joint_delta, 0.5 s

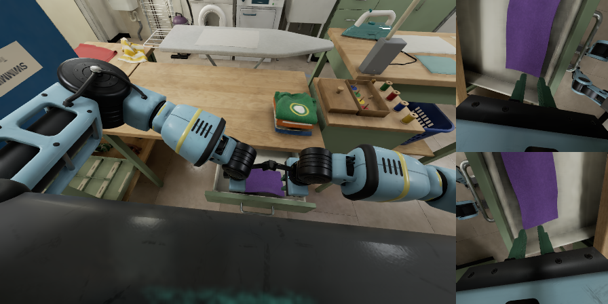R joints 88 47 -93 125 54 -80 -9, 391 -179 798, 16 2 -99, 99 0 16, 24. L joints 113 8 -118 108 69 -65 18, 388 -7 797, 16 -2 -99, -99 -1 -16, 24. Torso joints 431. Base. Head 6 57. Camera 170 7 1327, 54 5 -84, 10 -100 0

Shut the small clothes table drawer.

R503498503495518494494476 L501503505496515501487500
